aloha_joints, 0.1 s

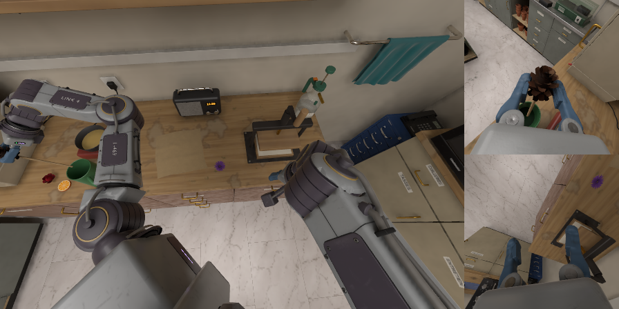R joints 145 -5 54 88 49 -56 6, 368 -7 370, 0 0 -100, 0 100 0, 72. L joints 94 46 -102 85 -43 -35 -71, -107 666 364, -87 13 -47, 15 99 0, 32. Torso joints 664. Base. Camera 204 40 784, 30 28 -91, 67 -74 0
[1.635, 0.808, -1.775, 1.487, -0.745, -0.617, -1.234, 0.45, 2.535, -0.082, 0.937, 1.544, 0.848, -0.977, 0.109, 1.00, 0.664, 0.000, 0.000, 0.000]

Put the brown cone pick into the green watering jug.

[1.614, 0.807, -1.738, 1.491, -0.730, -0.610, -1.221, 0.00, 2.536, -0.082, 0.937, 1.544, 0.848, -0.978, 0.109, 1.00, 0.664, 0.000, 0.000, 0.000]
